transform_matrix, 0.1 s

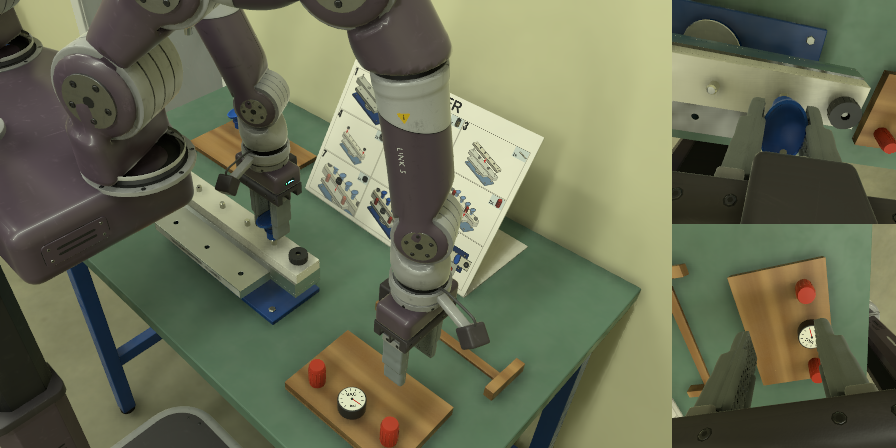R 210 -495 173, 0 0 -100, -100 0 0, 50. L 267 -165 164, 0 0 -100, 0 -100 0, 32. Base. Camera -219 -786 838, 54 53 -65, 70 -71 0
right matrix: 0.004 -1.000 0.001 0.210 -1.000 -0.004 0.001 -0.495 -0.001 -0.001 -1.000 0.173; gripper: 0.050
left matrix: 1.000 0.003 -0.001 0.267 0.003 -1.000 0.001 -0.165 -0.001 -0.001 -1.000 0.164; gripper: 0.032
base: 0.000 0.000 0.000

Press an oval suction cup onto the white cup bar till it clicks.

left matrix: 1.000 0.003 -0.001 0.268 0.003 -1.000 0.001 -0.165 -0.001 -0.001 -1.000 0.159; gripper: 0.026
